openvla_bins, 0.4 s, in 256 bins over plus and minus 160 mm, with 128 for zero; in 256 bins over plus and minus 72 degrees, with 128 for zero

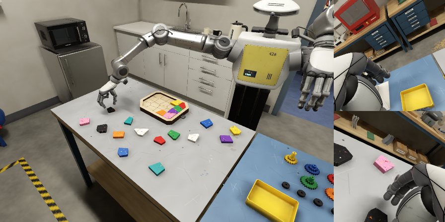R -361 -43 1161, -1 82 57, -88 26 -39, 47, tips 13 19 134, 26 82 136, 7 82 135, -11 44 71. L 432 -49 591, 0 81 58, 42 -53 74, 104, tips 9 10 133, 25 -112 135, 7 -113 135, -11 -113 131. Base. Camera 1543, 0 -81 -58

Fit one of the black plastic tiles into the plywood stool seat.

127 133 133 128 129 129 115 128 128 128 128 128 128 128 128 128 128 128 128 128 128 128 128 128 128 255 128 128 128 128 128 128 128 128 128 128 128 128 128 128 128
